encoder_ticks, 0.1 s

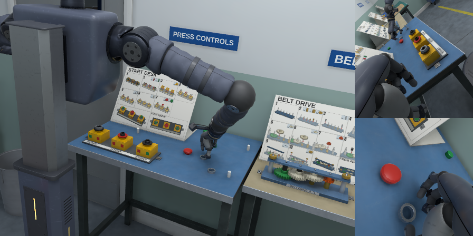R joints 9 74 -51 98 72 -17 -12, 412 -383 20, 0 0 -100, 87 50 0, 30, tips 15 16 107, 16 78 107, 7 44 74, -10 40 66, -21 39 59. L joints 32 72 -48 86 129 -81 -102, 398 359 171, -5 -26 -97, 16 95 -26, 19, tips 15 -23 125, 15 -70 125, 6 -43 74, -10 -41 66, -22 -39 59. Torso joints 789. Camera -843 -676 700, 88 30 -38, 36 -93 8
2152,2886,1469,3161,2864,1853,1917,30,15,16,107,16,78,107,7,44,74,-10,40,66,-21,39,59,2411,2870,1502,3024,3511,1127,883,19,15,-23,125,15,-70,125,6,-43,74,-10,-41,66,-22,-39,59,789

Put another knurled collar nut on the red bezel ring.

2156,2873,1463,3144,2876,1857,1896,30,15,16,107,17,79,108,7,44,74,-10,40,65,-21,39,59,2411,2870,1502,3024,3511,1127,883,19,15,-23,125,15,-70,125,6,-43,74,-10,-40,65,-21,-39,59,789
